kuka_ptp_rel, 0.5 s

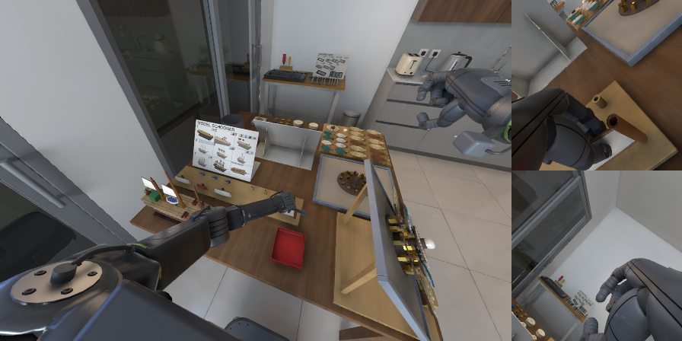R joints 118 64 -92 130 43 -51 71, 523 -143 1380, 66 24 -71, 67 24 71, 11, tips 14 22 91, 15 56 91, 6 36 62, -8 33 56, -18 33 50. L joints 45 7 -66 51 16 -47 56, 617 40 814, -1 -4 -100, -100 0 1, 1, tips 12 -31 104, 20 -44 106, 5 -45 105, -9 -34 48, -18 -34 43. Torso joints 842. Base. Camera 131 27 1516, 67 26 -69, 35 -94 0

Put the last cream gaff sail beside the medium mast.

R: PTP_REL {A1 0.02, A2 0.06, A3 0.01, A4 0.02, A5 0.04, A6 0.02, A7 -0.03}
R: GRIP(11.8)
L: PTP_REL {A1 -0.98, A2 10.93, A3 -1.26, A4 29.32, A5 1.47, A6 -16.25, A7 2.76}
L: GRIP(0.2)
L: SET_thumb({thumb_x -1.2, thumb_y 0.5, thumb_z 0.5})
L: SET_little({little_x -0.3, little_y -1.0, little_z -0.8})
